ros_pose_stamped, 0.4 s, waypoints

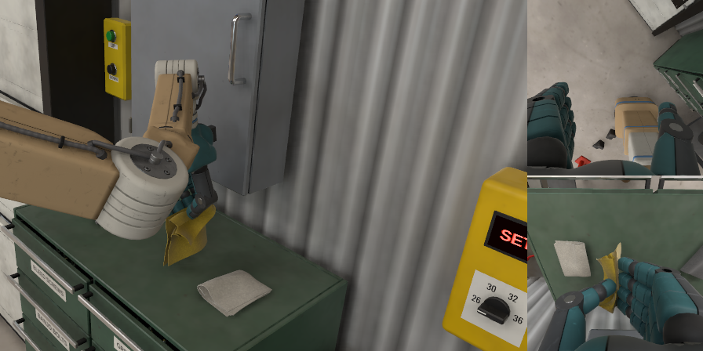R 468 -604 140, 9 -11 -99, 71 71 -1, 1, tips 0 -12 176, 43 15 182, 14 15 182, -14 15 182, -43 15 182. L 654 241 -13, 0 0 -100, 0 -100 0, 156, tips 0 97 180, 43 -93 183, 14 -93 183, -14 -93 183, -43 -93 183. Camera -474 -667 634, 91 -8 -40, -4 -99 9
right_pose: {position: {x: 0.4684, y: -0.6042, z: 0.1404}, orientation: {x: 0.383, y: 0.921, z: -0.031, w: 0.064}}
right_gripper: {position: 0.0011}
right_thumb: {thumb_x: 0.0000, thumb_y: -0.0117, thumb_z: 0.1757}
right_index: {index_x: 0.0427, index_y: 0.0151, index_z: 0.1823}
right_middle: {middle_x: 0.0142, middle_y: 0.0151, middle_z: 0.1824}
right_ring: {ring_x: -0.0142, ring_y: 0.0151, ring_z: 0.1824}
right_little: {little_x: -0.0427, little_y: 0.0151, little_z: 0.1823}
left_pose: {position: {x: 0.6544, y: 0.2413, z: -0.0125}, orientation: {x: -1.000, y: -0.001, z: 0.002, w: 0.000}}
left_gripper: {position: 0.1564}
left_thumb: {thumb_x: 0.0000, thumb_y: 0.0966, thumb_z: 0.1802}
left_index: {index_x: 0.0427, index_y: -0.0934, index_z: 0.1834}
left_middle: {middle_x: 0.0142, middle_y: -0.0934, middle_z: 0.1834}
left_ring: {ring_x: -0.0142, ring_y: -0.0934, ring_z: 0.1834}
left_little: {little_x: -0.0427, little_y: -0.0934, little_z: 0.1834}

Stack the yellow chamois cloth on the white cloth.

right_pose: {position: {x: 0.3594, y: -0.7233, z: 0.1432}, orientation: {x: 0.383, y: 0.921, z: -0.029, w: 0.062}}
right_gripper: {position: 0.0000}
right_thumb: {thumb_x: 0.0000, thumb_y: -0.0020, thumb_z: 0.1716}
right_index: {index_x: 0.0427, index_y: 0.0097, index_z: 0.1803}
right_middle: {middle_x: 0.0142, middle_y: 0.0097, middle_z: 0.1803}
right_ring: {ring_x: -0.0142, ring_y: 0.0097, ring_z: 0.1803}
right_little: {little_x: -0.0427, little_y: 0.0096, little_z: 0.1803}
left_pose: {position: {x: 0.6543, y: 0.2417, z: -0.0125}, orientation: {x: -1.000, y: -0.001, z: 0.002, w: 0.001}}
